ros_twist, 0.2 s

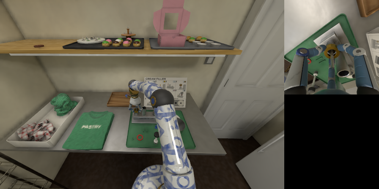R 628 89 106, 2 -4 -100, 29 -96 4, 35, tips 0 -25 146, 23 12 146, -22 13 146. Base. Camera 26 137 721, 79 -13 -60, -16 -99 0

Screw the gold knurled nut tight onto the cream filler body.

twist: {linear: {x: -0.004, y: 0.002, z: -0.027}, angular: {x: 0.02, y: 0.00, z: 0.00}}
gripper: {position: 0.020}
thumb: {thumb_x: 0.000, thumb_y: 0.000, thumb_z: 0.000}
index: {index_x: 0.000, index_y: 0.000, index_z: 0.000}
middle: {middle_x: 0.000, middle_y: 0.000, middle_z: 0.000}
cmd_vel: {linear: {x: 0.000, y: 0.000}, angular: {z: 0.00}}
